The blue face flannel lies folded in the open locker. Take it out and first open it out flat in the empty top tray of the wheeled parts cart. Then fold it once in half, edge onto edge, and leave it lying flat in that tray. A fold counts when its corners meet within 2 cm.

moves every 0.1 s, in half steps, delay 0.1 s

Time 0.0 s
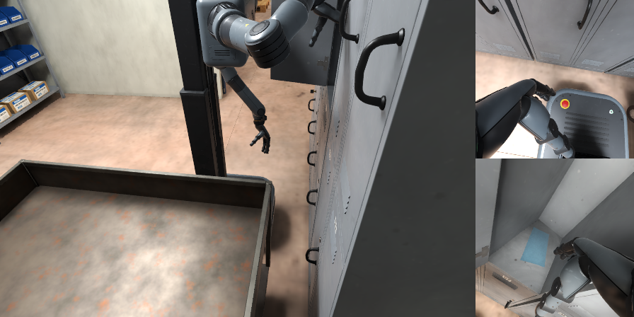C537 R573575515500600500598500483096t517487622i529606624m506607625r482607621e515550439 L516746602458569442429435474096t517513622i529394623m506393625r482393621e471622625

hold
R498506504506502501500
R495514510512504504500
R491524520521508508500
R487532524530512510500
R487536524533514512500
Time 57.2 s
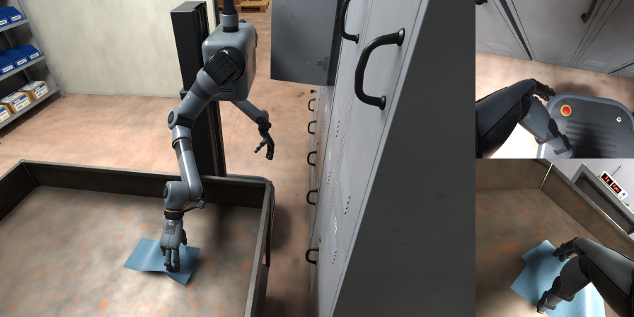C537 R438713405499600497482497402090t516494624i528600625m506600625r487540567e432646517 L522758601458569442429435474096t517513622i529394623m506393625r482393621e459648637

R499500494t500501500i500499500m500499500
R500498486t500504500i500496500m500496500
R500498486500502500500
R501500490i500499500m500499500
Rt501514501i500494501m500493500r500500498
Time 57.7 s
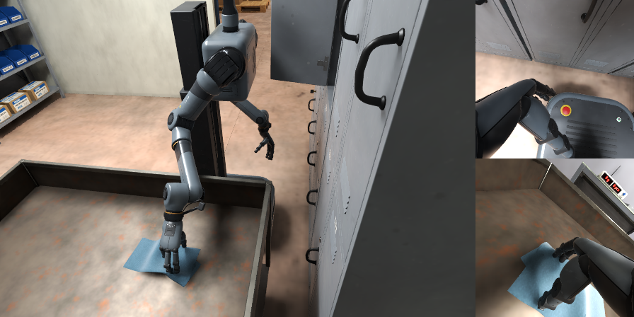C537 R438712402500600498481498402082t517497624i528596625m506596625r487540567e433646515 L522758601458569442429435474096t517513622i529394623m506393625r482393621e459648637

Rt500503501i500499500m500498500r500499500
Rt500512501i500494501m500493500r500500498
Rt500493499i500502499m500503500r500500501
hold
hold
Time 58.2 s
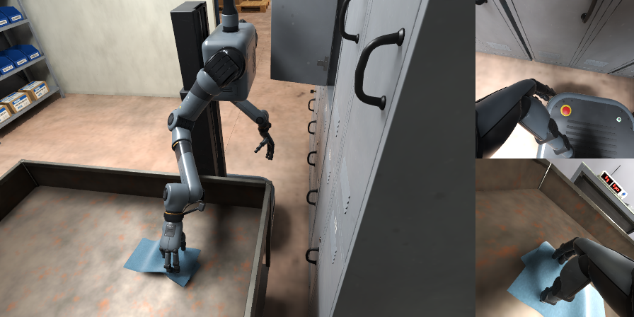C537 R438712402499600497481497402076t517501624i528594625m506594625r487540566e433646514 L522758601458569442429435474096t517513622i529394623m506393625r482393621e459648637

hold
Ri500501500
hold
R500502500
R500506500
R500510500
R500512500
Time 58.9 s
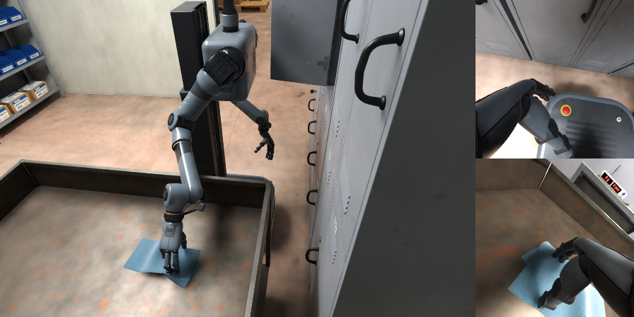C537 R438713402499600497481497402081t517498624i528596625m506595625r487540567e433647514 L522758601458569442429435474096t517513622i529394623m506393625r482393621e459648637

R500512500
R500512500498498500500
R500510500
R500500502502500500500
hold
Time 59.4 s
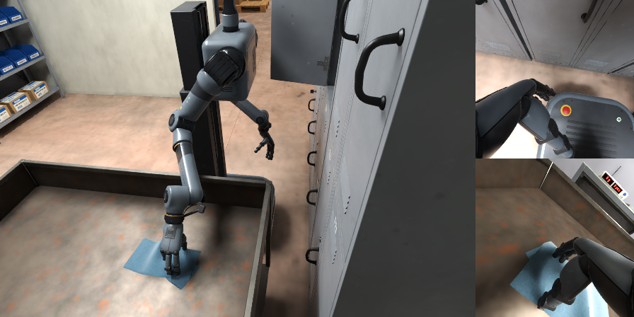C537 R438715402499600497482497402082t517497624i528596625m506595625r487540567e434647514 L522758601457569442429435474096t517513622i529394623m506393625r482393621e459648637

hold
R500500500
Rt500501500
hold
R500502498498500500500
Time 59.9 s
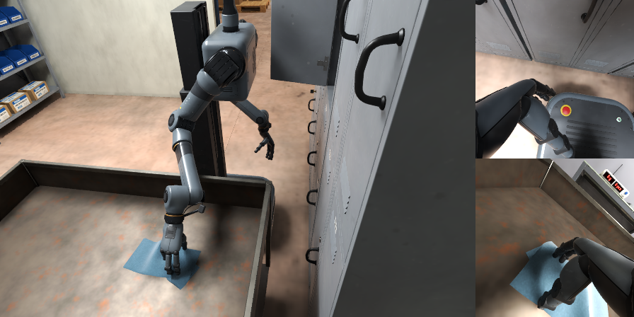C537 R438715402500600498482498402081t517498624i528596625m506595625r487540567e433647514 L522758601458569442429435474096t517513622i529394623m506393625r482393621e459648637

R500504500
R500506500
hold
hold
Rt500502500
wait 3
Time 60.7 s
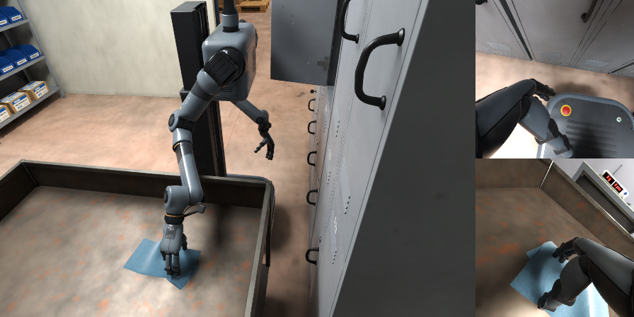C537 R438715402499600497482497402082t517497623i528596625m506595625r487540567e433647514 L522758601458569442429435474096t517513622i529394623m506393625r482393621e459648637

R498506500500500500500
R498506500502500500500
R500508500t500506501i500495500m500496500
hold
Rt500506500m500495500
Ri500495500m500495500
Rt500509500i499491500m500491500
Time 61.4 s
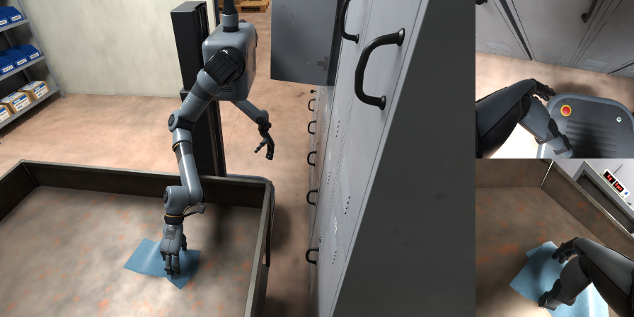C537 R438715402499600498482498402074t516501623i528591625m506593624r487540567e433647513 L522758601458569442429435474096t517513622i529394623m506393625r482393621e459648637

Rt500506500i500495500m500489500
Rt500510500i499493500m500488500
Rt501512500m500494500
R500510502t501513500i499491500m500492500
Rt500512500i499490500m500490500
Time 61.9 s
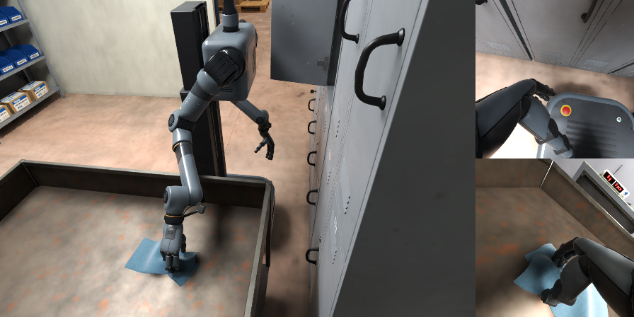C537 R438715402499600498482498402054t517511623i527581625m506582625r487540567e433647513 L522758601458569442429435474096t517513622i529394623m506393625r482393621e459648637

Rt500511500m500488500
Rt500510500m500489500
R500510502t500510500i499492500m500487500
Rt500510500i500495500m500500499
R500510502t500506500i500495500
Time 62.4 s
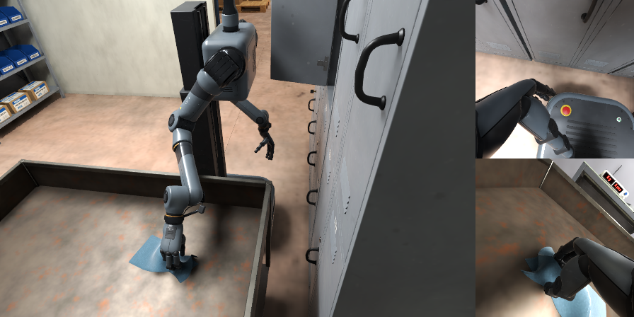C537 R438715401499600497482497402028t517524624i525568625m506568625r487540567e433647514 L522758601458569442429435474096t517513622i529394623m506393625r482393621e459648637

Rt500504500i500495500
Rt500504500
Rt501512497i499494498m500494499r500500499
Rt503526491i499487496m500486497r500500497
Rt505536483i498481493m500481493
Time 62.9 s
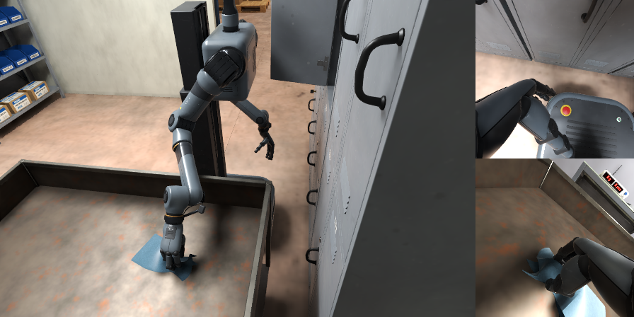C537 R438715402500600497482497402022t516529624i525565625m506571624r487540566e433647514 L522758601458569442429435474096t517513622i529394623m506393625r482393621e459648637

Rt504531485m500484494r500500497
Rt503522489r500500497
Rt502515494i499490497m500492498r500500497
R500506500t501510497i499492498m500494499r500500497
Rt501507498i499493498m500495499r500500497
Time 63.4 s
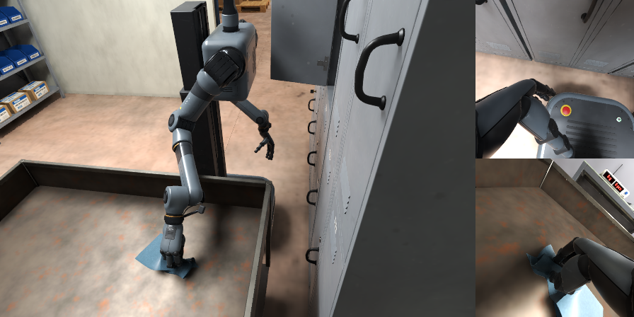C537 R438715402500600498482498402000t518544619i525559623m506562622r487540561e433647514 L522758601458569442429435474096t517513622i529394623m506393625r482393621e459648637

Rt500506498i499493498
Rt500505499m500496499r500501498
R500506502t500504499i500495499m500497499
Rt500503499r500501499
Rt500503499r500501499
Rm500498500r500501499
Rt500503500r500501499
Ri500496499
hold
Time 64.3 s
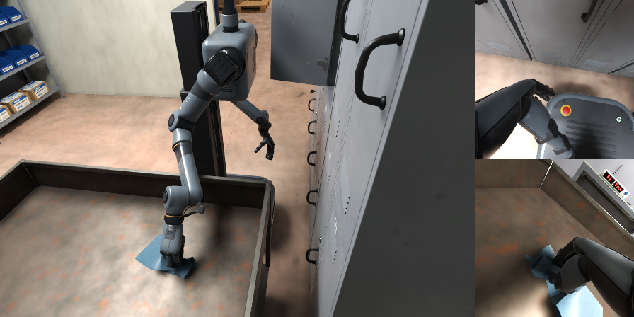C537 R438715402500600498482497402001t517541622i524558624m506560624r486542557e433647513 L522758601458569442429435474096t517513622i529394623m506393625r482393621e459648637

hold
R500500500506500499500i500495499m500498499
R500490496510500499500
R499480490516500496500
R498472484520500496500t500504499m500498500
R497470476524500495500
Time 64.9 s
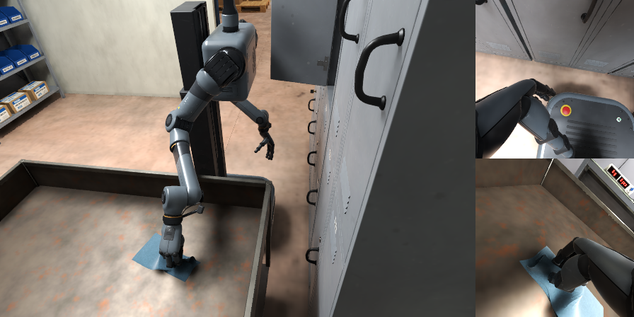C537 R437713401501600504482505402001t517541622i524557624m506560623r486543556e431645510 L522758601458569442429435474096t517513622i529394623m506393625r482393621e459648637

R496472470530500494500
R498476466532500494500i500495499m500497499
R498476466530500494500t500505499
R499480474524500497500t500505498
R500484482518500498500t501506498i500495498
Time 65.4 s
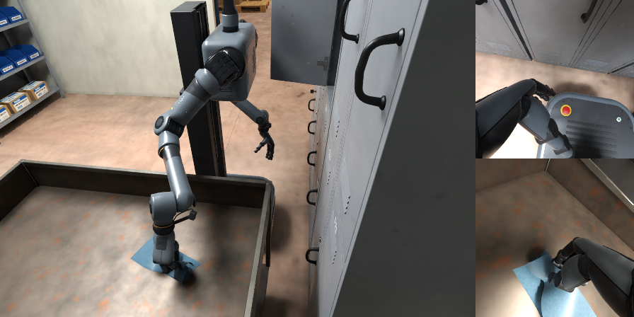C537 R437706394506595530483530406001t517540623i524557625m506559624r486543556e426638491 L522758601458569442429435474096t517513622i529394623m506393625r482393621e459648637

R501492490i500494498m500497499
hold
R500498500500500500500
hold
hold
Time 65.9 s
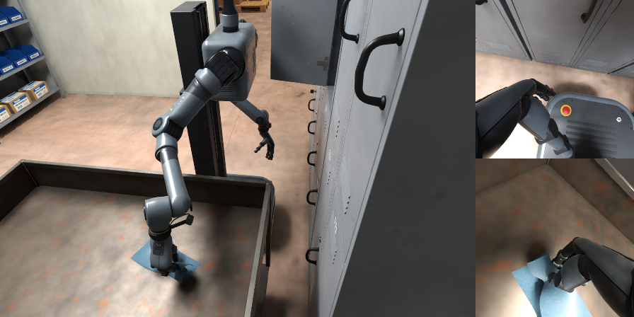C537 R437704392507592538483538409001t517540623i524556625m506558624r486543556e427636485 L522758601458569442429435474096t517513622i529394623m506393625r482393621e459648637

R494498487498502500500
R488494471498504500500
R485490458496506500500
R482488450494508501500
R479490446494508503500
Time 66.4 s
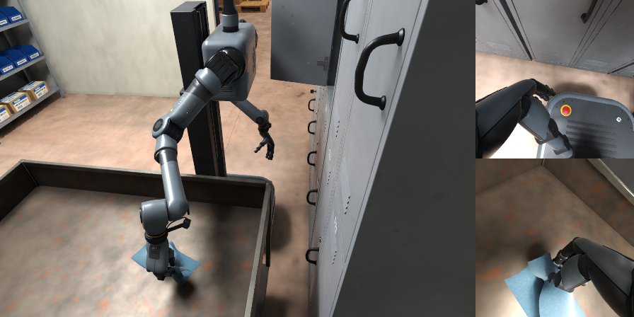C537 R434702385508593535480536409001t517540623i524556625m506558624r486543556e429635478 L522758601458569442429435474096t517513622i529394623m506393625r482393621e459648637

R477496446492508503500
R475504447488508503500
R476510449484506504500
R478516448483506506500
R480520452481506506500
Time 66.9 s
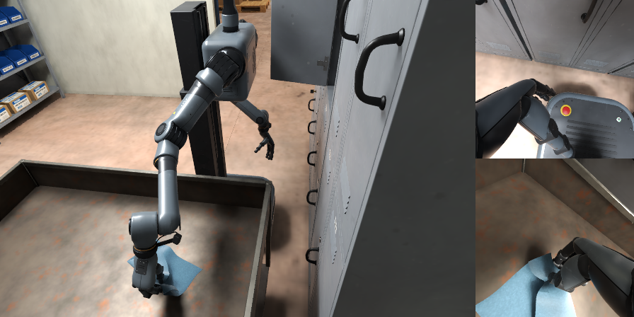C537 R429703371508596528474529408001t517540623i524556625m506558624r486543556e434634470 L522758601458569442429435474096t517513622i529394623m506393625r482393621e459648637

R484526464485504506500
R487528473487504506500
R491524479490502503500
R494516487492502503500
R497510494
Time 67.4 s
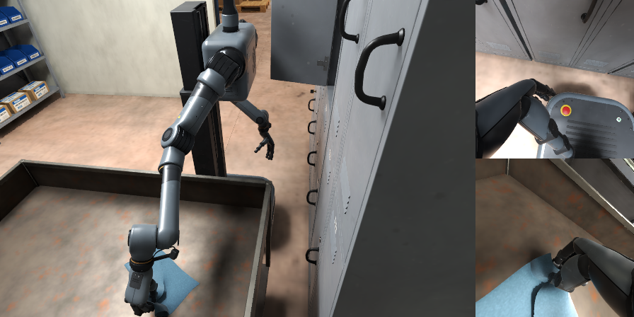C537 R425709361505599515469516406001t517540623i524556625m506558624r486543556e441635463 L522758601458569442429435474096t517513622i529394623m506393625r482393621e459648637

hold
R500500500
hold
hold
R497508494m500498499
R495514491t500503499i500497499m500499500r500499502
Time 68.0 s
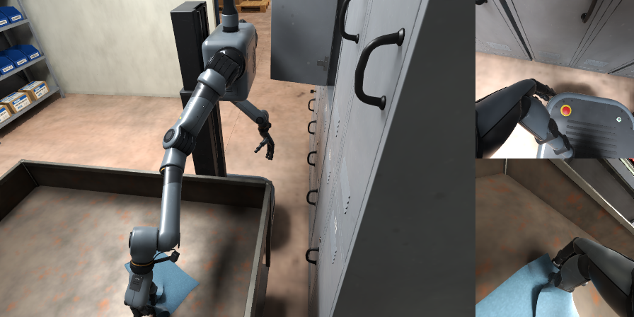C537 R424710360505599513468514406001t517540623i524556625m506558624r486543556e442635463 L522758601458569442429435474096t517513622i529394623m506393625r482393621e459648637

Rt500494500i500505499m500504500r500499505
R500498498t500494501i500503500m500502501r500500507
R500486500t500488501i501509500m500507500r500500507
R498476502t500494501i500504501m500502501r500499505
R501466508496506502500t500492500i501508500m500507500r500498503
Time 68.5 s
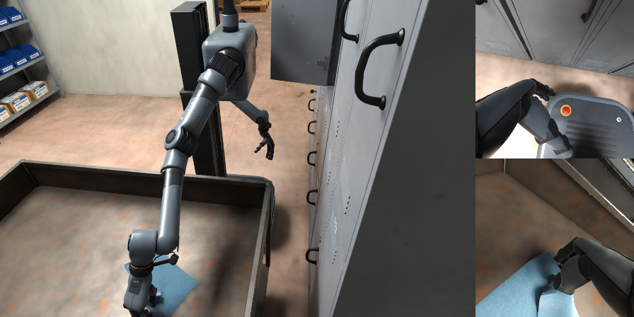C537 R424711359505599513468514406011t517534623i525561625m506562624r487542563e443634461 L522758601458569442429435474096t517513622i529394623m506393625r482393621e459648637

R504458518492512503500t500498500i500502500m500502500
R505456538490518503500t500493500i501506500m500507500
R503460558491524505500t500498500i500502500m500502500
R501474578493530505500t500497500i500503500m500502500
R499490591494532503500t500502500i500498500m500497500
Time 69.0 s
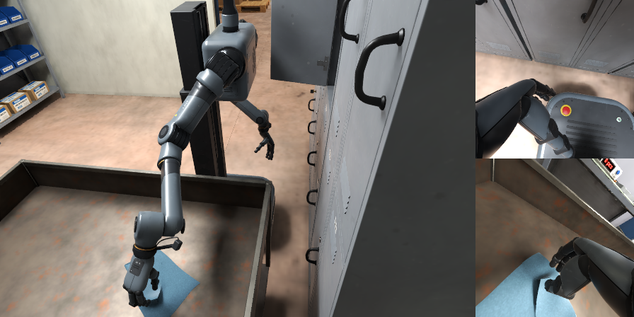C537 R424700369502600505453505412027t517525624i526569625m506569625r487540566e432640480 L522758601458569442429435474096t517513622i529394623m506393625r482393621e459648637

R498498599494534503500t500506499i500497499m500498499
R500500599496532502500t500502500i500498500m500498500e497524589
R499500579498526502500t500505499i500497499m500497499e500514568
R499500557498518502500t501514496i499493498m500493498r500501498
R502502530500510500500t500501500i500499500m500499500r500501500
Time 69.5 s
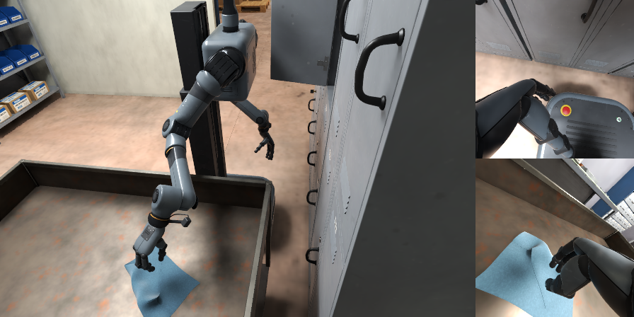C537 R424698391500600500432500427021t517529623i525566624m506566624r487540566e431645499 L522758601458569442429435474096t517513622i529394623m506393625r482393621e459648637

Rt501507498i500497500m500496499r500500499
Rt499492502i500503501m500503501r500500501
Ri500502501m500502501
R500502500r500500501
R499512506500508502500t500497501
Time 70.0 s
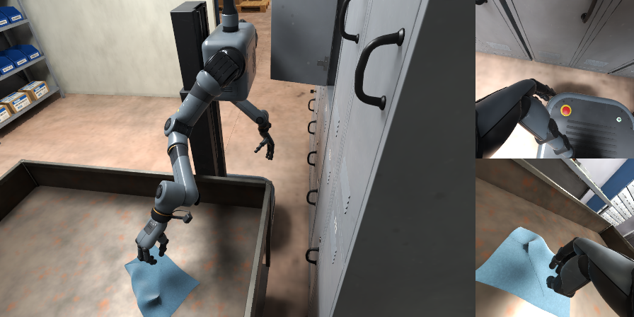C537 R424699394500600500429500430017t517531623i525565624m506564624r487541566e432646502 L522758601458569442429435474096t517513622i529394623m506393625r482393621e459648637

R497526512500518502500
R496542521498526502500
R495552523498530502500
R496552519498526502500
R497546512498518502500
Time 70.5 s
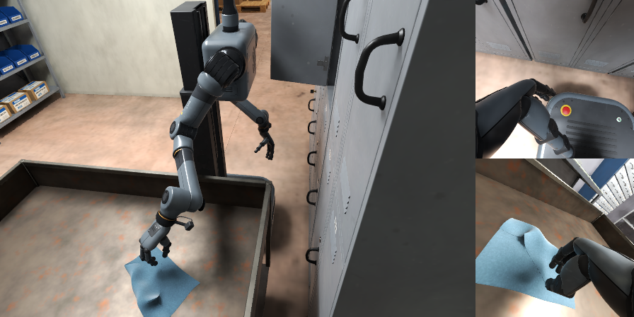C537 R423707398498600499417498444020t517528624i525565625m506565624r487540566e437650503 L522758601458569442429435474096t517513622i529394623m506393625r482393621e459648637

R499534506500508502500
R500522502
R500510500
hold
hold
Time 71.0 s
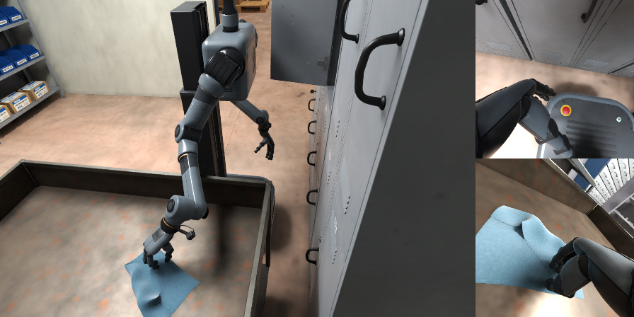C537 R422715400497600499413497451020t517528624i525565625m506565624r487540566e441653502 L522758601458569442429435474096t517513622i529394623m506393625r482393621e459648637

hold
R500502500
R500504500
R500506500
Rt500497500i500503500m500503500
R494506497t500492500i501508500m500507500
R489506493t500495500i500504500m500502500
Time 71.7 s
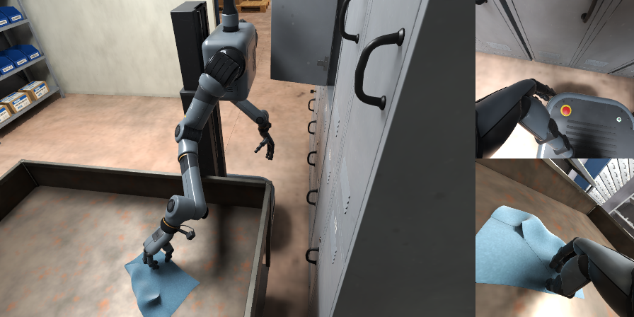C537 R422715400497600499413497450023t517527623i525567625m506567624r487540566e441653502 L522758601458569442429435474096t517513622i529394623m506393625r482393621e459648637

R487506493500500498500t500491500i501508500m500506500
R485506494t500494500i500503500m500503500
R483506492t500490500i501508500m500508501
R485504492t500495500i500504500m500504501
R485504494t501491499i501510499m500510500
